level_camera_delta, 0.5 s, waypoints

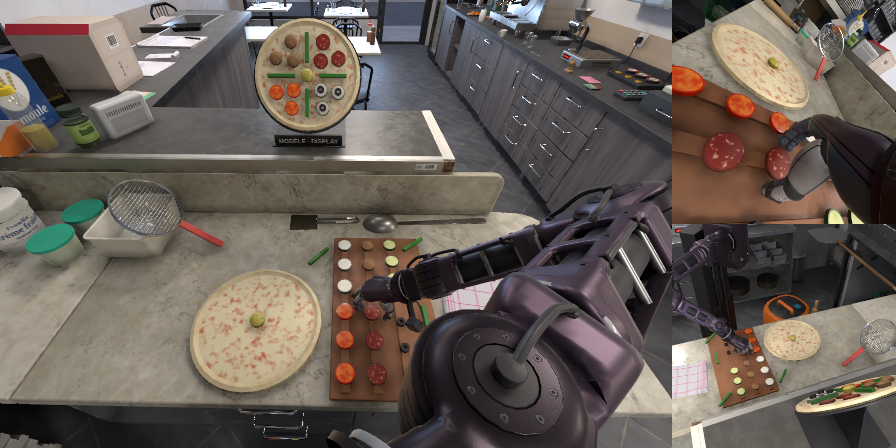R 82 604 330, 0 100 0, -90 0 44, 50, tips 13 8 105, 20 71 106, 6 71 105, -9 34 56, -18 33 50. Base. Head -48 44. Camera 632, 0 70 71, 100 0 0

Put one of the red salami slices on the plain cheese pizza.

R500500500500500500470t500506499i500488500m500490500l500500500 B500500500
